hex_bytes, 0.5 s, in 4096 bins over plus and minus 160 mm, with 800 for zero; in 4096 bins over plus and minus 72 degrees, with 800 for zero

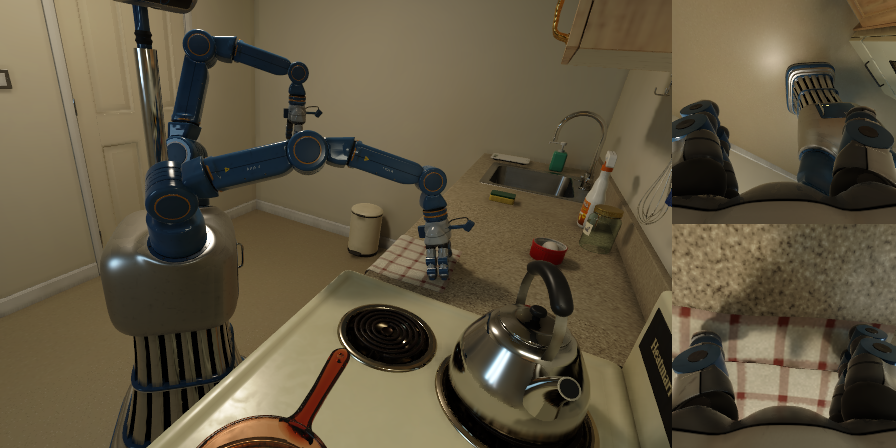R 317 454 845, 29 94 -17, -43 -3 -90, 115, tips 0 -72 115, 15 70 117, -14 72 117. L -124 258 1326, 0 100 0, 27 0 -96, 115, tips 0 72 116, 15 -71 117, -15 -71 117. Camera 471, 3 40 92, 100 -8 0

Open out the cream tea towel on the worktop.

5F280575680F71181E0008008008008008008007F47F4803800800800800800800000800800800800800800800800800
